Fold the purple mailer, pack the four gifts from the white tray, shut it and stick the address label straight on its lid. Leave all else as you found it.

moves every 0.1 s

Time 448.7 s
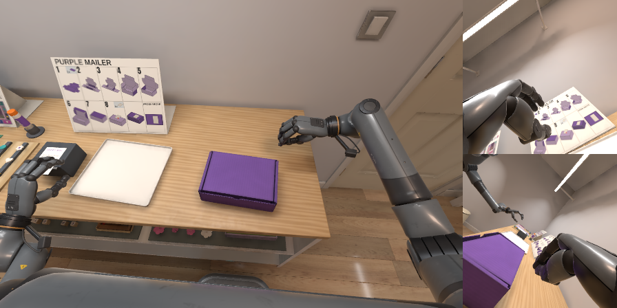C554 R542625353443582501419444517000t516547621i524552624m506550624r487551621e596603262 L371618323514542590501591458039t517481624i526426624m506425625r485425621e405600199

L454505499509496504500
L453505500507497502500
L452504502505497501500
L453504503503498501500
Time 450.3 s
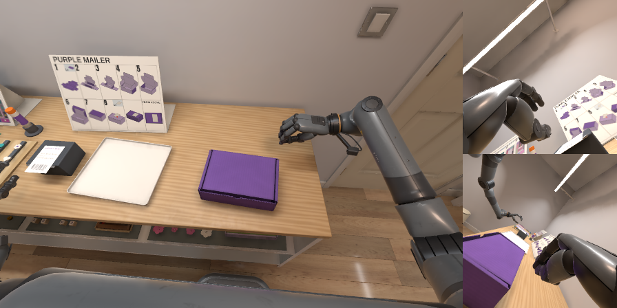C554 R542622353443582501419444517000t516547621i524552624m506550624r487551621e597601262 L331622324506529596498596471039t517481624i526426624m506425625r485425621e390600230

Re503513501 L501515500e500516499
Re504514501 L500518500e500518499
Re504515502 L500520500e500520499
Re504515502 L500519500e500520499
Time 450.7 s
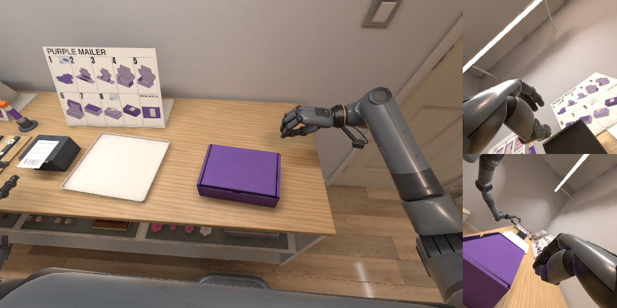C554 R542615353443582501419444517000t516547621i524552624m506550624r487551621e599600262 L331622324506529596498596471039t517481624i526426624m506425625r485425621e390601230

Re504514502 L500518500e500519500
Re503513502 L500517500e500518500
Re502512502 L500515500e500516500
R500500500e502509502 L500513500e500512499
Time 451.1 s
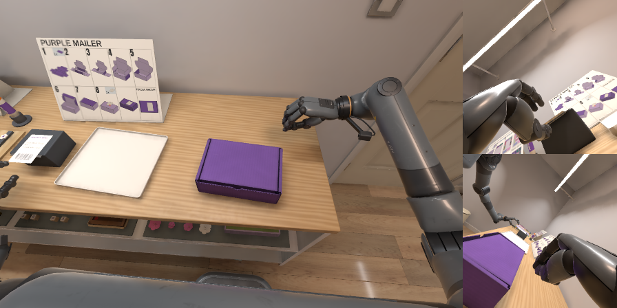C554 R542608353443582501419444516000t516547621i524552624m506550624r487551621e600598263 L331622324506529596498596471039t517481624i526426624m506425625r485425621e390601230

R500501500 L500509500
L500504500
hold
hold
hold
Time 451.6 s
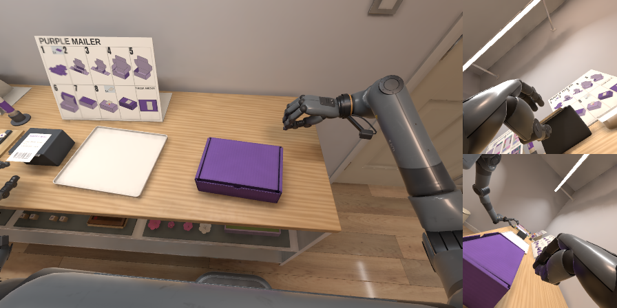C554 R542606353443582501419444517000t516547621i524552624m506550624r487551621e600598264 L331622324506529596498596471039t517481624i526426624m506425625r485425621e390601231

L500500508
L501500517
L501499521
L501500520
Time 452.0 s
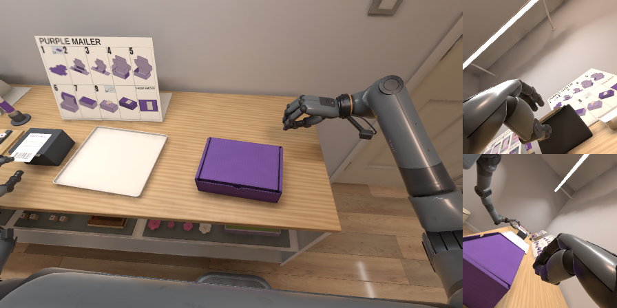C554 R542606353443582501419444517000t516547621i524552624m506550624r487551621e600598264 L331622330506529596498596472039t517481624i526426624m506425625r485425621e390601236

L501500520
L500500518
L500500512
Le500503500
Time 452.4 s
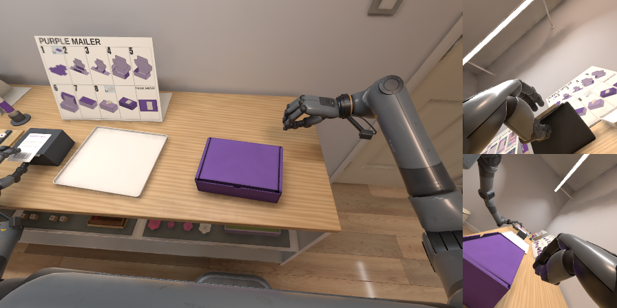C554 R542606353443582501419444517000t516547621i524552624m506550624r487551621e600598264 L332622337506528596498596472039t517481624i526426624m506425625r485425621e390601242

L500500500
hold
hold
hold
L500499500t500494500i500504500m500505500r500505500
